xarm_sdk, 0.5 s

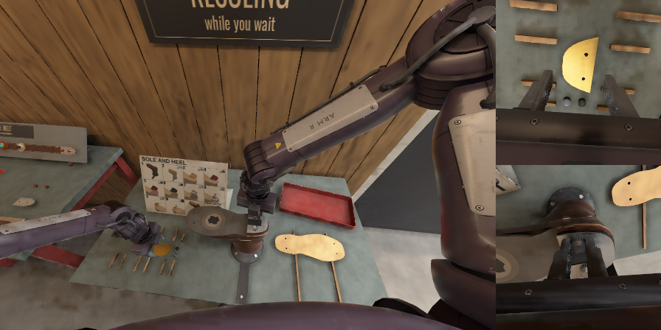R 390 -51 272, 0 -1 -100, -33 -94 0, 17. L 382 360 56, 0 0 -100, 99 -17 0, 62. Base. Camera 135 -4 800, 68 -5 -74, -7 -100 0
right.set_servo_cartesian([390.1, -50.8, 271.8, 179.8, -0.3, -19.5])
right.set_gripper_position(128)
left.set_servo_cartesian([382.1, 360.2, 56.3, 180.0, -0.1, 80.2])
left.set_gripper_position(478)
base.move(0.0, 0.0, 0.0)

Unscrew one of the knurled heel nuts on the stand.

right.set_servo_cartesian([389.9, -50.1, 271.5, 179.7, -0.2, -23.7])
right.set_gripper_position(227)
left.set_servo_cartesian([382.4, 360.2, 56.1, 180.0, -0.2, 80.2])
base.move(-0.1, 0.3, 0.0)
